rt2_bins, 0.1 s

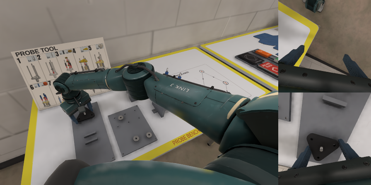R 541 51 832, 0 -1 -100, -47 88 -1, 76. L 278 360 967, 0 0 -100, -29 96 0, 110. Base. Head -26 46. Camera 103 -36 1356, 63 -30 -72, -43 -90 0

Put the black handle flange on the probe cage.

0 128 128 128 128 128 128 101 128 128 128 128 128 128 0 128 128 128 128 128
